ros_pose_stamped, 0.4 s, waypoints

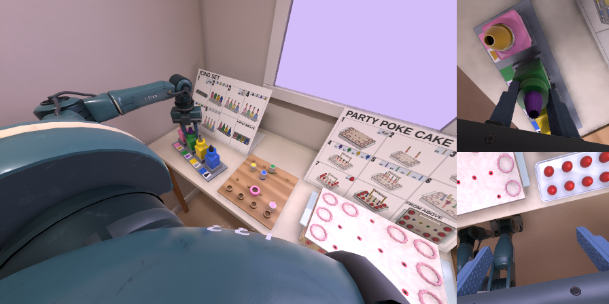R 300 -361 293, 0 0 -100, 0 -100 0, 110. L 400 496 111, 0 0 -100, 67 -74 0, 36. Base. Head 38 46. Camera 92 50 533, 55 43 -72, 62 -79 0
right_pose: {position: {x: 0.3001, y: -0.3608, z: 0.2929}, orientation: {x: 1.000, y: 0.000, z: 0.000, w: 0.000}}
right_gripper: {position: 0.1100}
left_pose: {position: {x: 0.4004, y: 0.4960, z: 0.1106}, orientation: {x: -0.933, y: -0.359, z: 0.001, w: 0.002}}
left_gripper: {position: 0.0362}
base: {forward: 0.0000, left: 0.0000, turn_left: 0.000}
head: {pan: 0.664, tilt: 0.804}

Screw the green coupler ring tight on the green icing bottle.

right_pose: {position: {x: 0.3003, y: -0.3609, z: 0.2927}, orientation: {x: 1.000, y: 0.000, z: 0.000, w: 0.000}}
left_pose: {position: {x: 0.4010, y: 0.4953, z: 0.1106}, orientation: {x: -0.941, y: -0.338, z: 0.001, w: 0.002}}
left_gripper: {position: 0.0270}
base: {forward: 0.0000, left: -0.0002, turn_left: 0.000}
head: {pan: 0.662, tilt: 0.804}
